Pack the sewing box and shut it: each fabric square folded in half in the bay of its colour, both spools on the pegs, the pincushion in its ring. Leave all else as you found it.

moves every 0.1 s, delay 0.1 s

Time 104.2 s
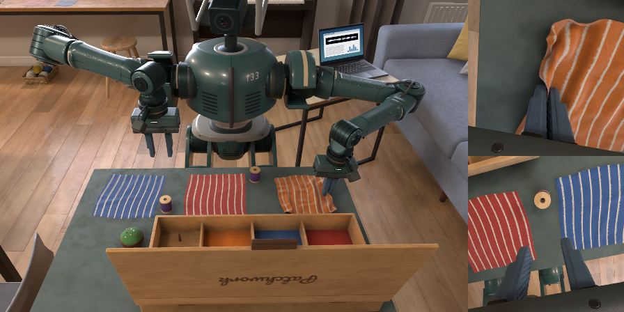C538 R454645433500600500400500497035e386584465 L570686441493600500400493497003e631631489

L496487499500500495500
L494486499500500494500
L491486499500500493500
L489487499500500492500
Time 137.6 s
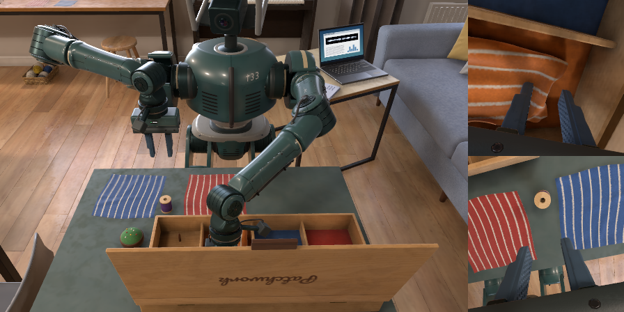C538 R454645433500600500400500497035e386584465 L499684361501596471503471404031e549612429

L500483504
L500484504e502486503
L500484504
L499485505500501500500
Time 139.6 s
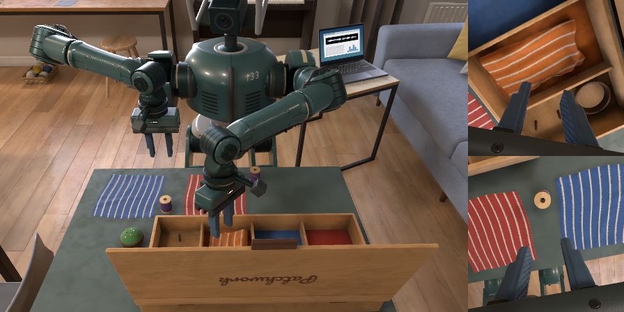C538 R454645433500600500400500497035e386584465 L496656380500599490438492422035e554597433

L504496510503513499500
L503496510503513499500
L504497509503512499500
L504497508502511499505
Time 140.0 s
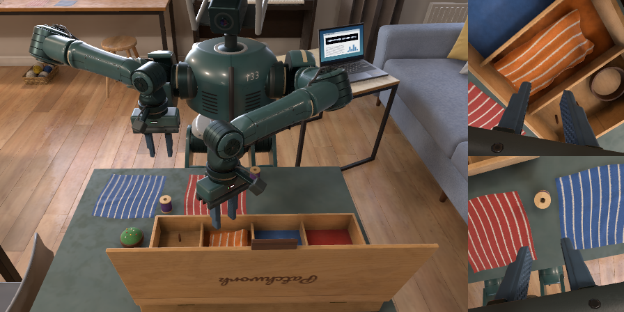C538 R454645433500600500400500497035e386584465 L497654384500600494424496435035e557596433

L504498508502511499500
L504498508502510500500
L504499506502509500500e505497502
L504500506502509500500
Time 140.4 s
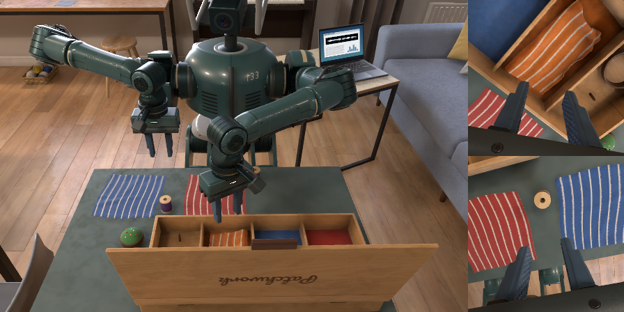C538 R454645433500600500400500497035e386584465 L499653388500600497415498447040e560596433

L504500506502508499500
L505499505502508500500
L504500505501508500500
L504500505501507500500
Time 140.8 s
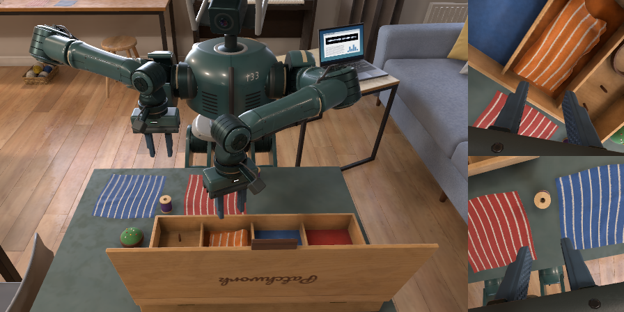C538 R454645433500600500400500497035e386584465 L501653390500600499409499458040e562595434

hold
hold
hold
R490501502 L499500502500503500500
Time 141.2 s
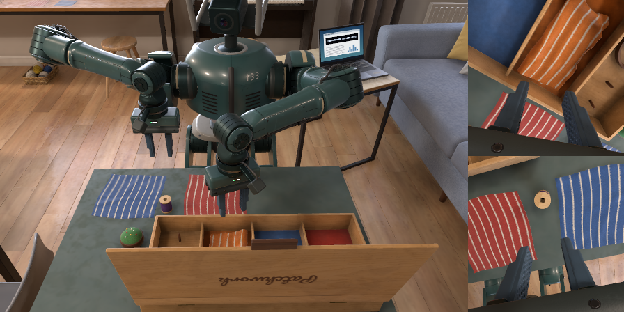C538 R454645433500600500400500497035e386584465 L501653391500600500407500463040e563595434

R479502503 L498500504500506500500
R471503504 L497500505500508500500
R468505505 L496500506500509500503
R464508505501500499500 L496500507500510500500
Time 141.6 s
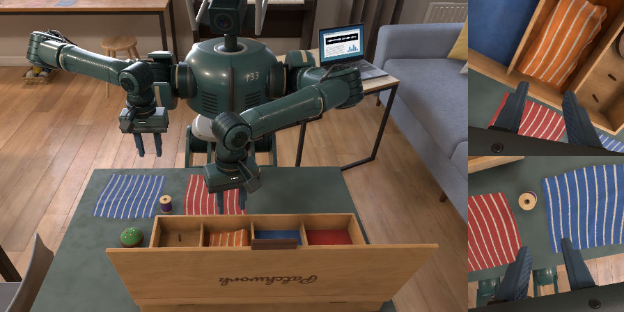C538 R445646434501600500400501497035e380589470 L501653392500600500404500471041e564595434

R461510505 L496500508500512500495
R459513505500500499500 L496500508500513500500
R459515505500500499500 L496500509500513500500
R461518506500500498500 L495500509500513500500
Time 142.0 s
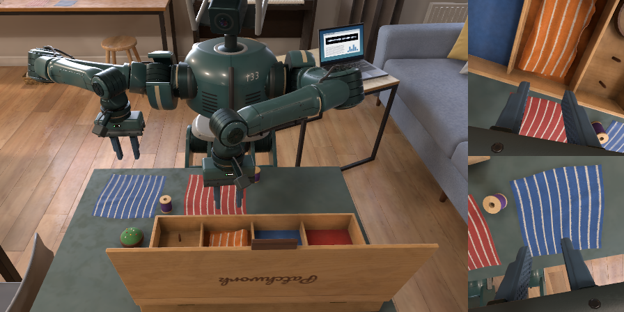C538 R428651436503600500400503497035e369604480 L499653396500600500401500488038e564595434

R464520506500500498500 L495500508501512500500
R470522504500500498500 L496500507501511500500
R474522503500500498500 L497500506500510500500
R478520503 L497500505500509500503
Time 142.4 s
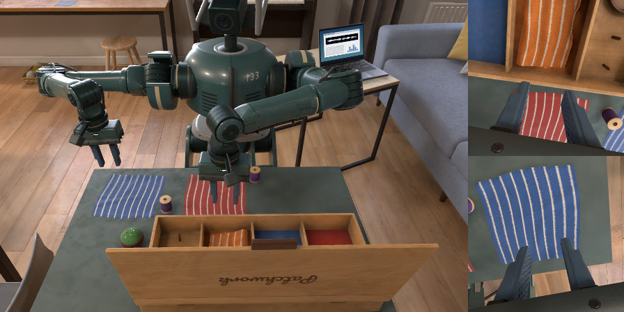C538 R414659438507600500400507497035e364622492 L497653399500600500400500506038e564596433

R482517503500500499500 L498500505500507500500
R489510501 L499500503
L500500501500501500496
hold
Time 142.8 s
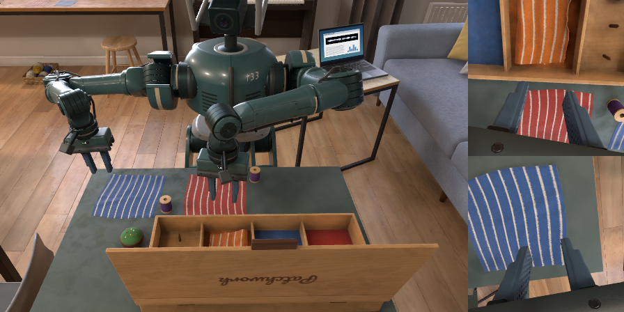C538 R408665439509600500400509497035e363631499 L496653401500600500401500514040e564596433

R500500500
hold
hold
L500507496500499500495
L500515492500497500489
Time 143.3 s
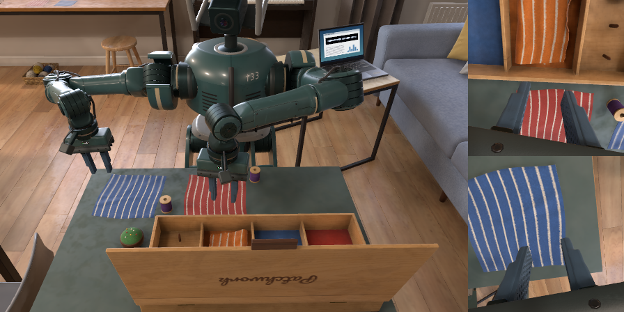C538 R408665439508600500400508497035e363631499 L496653401500600500401500514033e564596433

L501521489500496500500e497507497
L501524488500495500496
L500528488500495500500
L500533488500496500500
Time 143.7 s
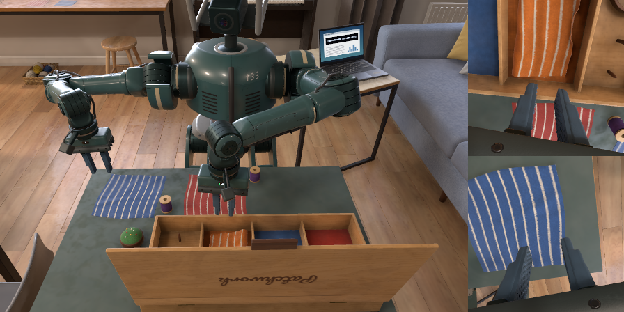C538 R408665439508600500400508497035e363631499 L496662396500600500400500508022e563599432

L501534490499497500500
L501533492499498500500
L500531494
L500528495500500500503
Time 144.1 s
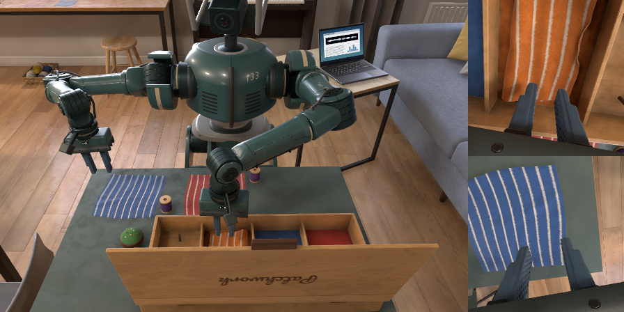C538 R408665439508600500400508497035e363631499 L497676392500600500400500504022e561607430

L500524497
L501520498
L500511499500500500495
hold
